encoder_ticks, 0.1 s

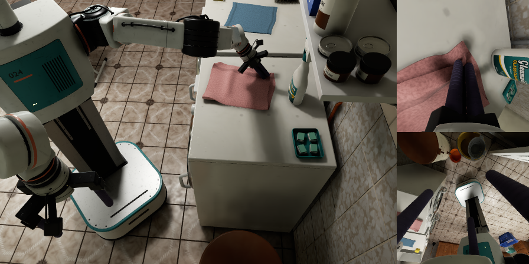R joints 146 19 43 91 117 91 -9, 590 -97 1212, 0 -1 -100, 41 -91 0, 116. L joints 101 22 -61 104 -66 70 -51, 374 792 874, 48 39 -78, 73 32 61, 9. Torso joints 784. Camera 951 -16 1789, -48 33 -81, 64 77 -5
3714,2264,2534,3089,3375,3080,1947,116,3193,2298,1358,3231,1297,2847,1472,9,784

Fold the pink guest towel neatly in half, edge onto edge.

3714,2264,2534,3088,3375,3080,1946,116,3196,2304,1360,3229,1291,2855,1473,0,784
